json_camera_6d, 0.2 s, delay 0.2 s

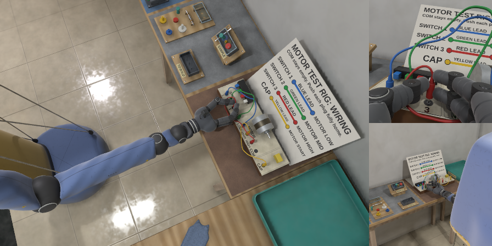R 205 -75 1078, 87 -46 17, 49 81 -34, 4, tips 0 -13 177, 15 13 176, -15 14 177. Base. Camera 1081, 0 -29 -96
{"arm": {"position": [0.205, -0.075, 1.078], "rotation": [-0.013, -0.379, -0.925, 0.488, 0.805, -0.336], "gripper": 0.004, "thumb": [0.000, -0.013, 0.177], "index": [0.015, 0.013, 0.176], "middle": [-0.015, 0.014, 0.177]}, "base": [0.000, 0.000, 0.000]}

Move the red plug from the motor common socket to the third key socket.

{"arm": {"position": [0.204, -0.072, 1.085], "rotation": [-0.012, -0.377, -0.926, 0.488, 0.806, -0.334], "gripper": 0.000, "thumb": [0.000, 0.004, 0.170], "index": [0.015, -0.001, 0.170], "middle": [-0.015, 0.001, 0.172]}, "base": [0.000, 0.000, 0.000]}
